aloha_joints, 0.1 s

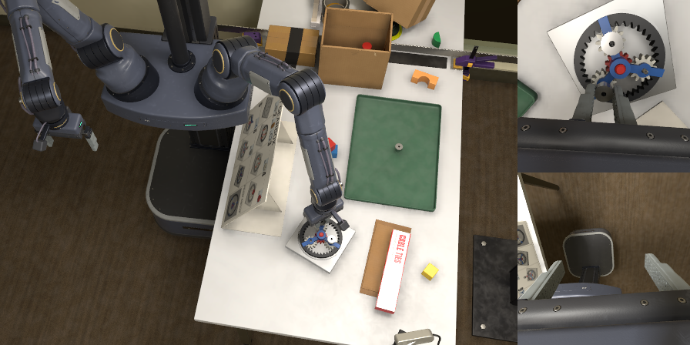R joints -14 11 5 95 -20 81 24, 409 -176 439, 0 0 -100, 0 -100 0, 110. L joints 32 48 -14 90 -10 30 4, 403 491 69, 0 0 -100, 60 -80 0, 23. Torso joints 585. Base. Camera 1100 454 1792, -44 -9 -90, -13 99 -4
[0.564, 0.831, -0.247, 1.578, -0.169, 0.521, 0.076, 0.21, -0.241, 0.197, 0.090, 1.664, -0.352, 1.410, 0.410, 1.00, 0.585, 0.000, 0.000, 0.000]

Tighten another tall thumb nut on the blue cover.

[0.636, 0.821, -0.138, 1.577, -0.323, 0.535, -0.280, 0.00, -0.241, 0.197, 0.090, 1.665, -0.352, 1.410, 0.410, 1.00, 0.585, 0.000, 0.000, 0.000]
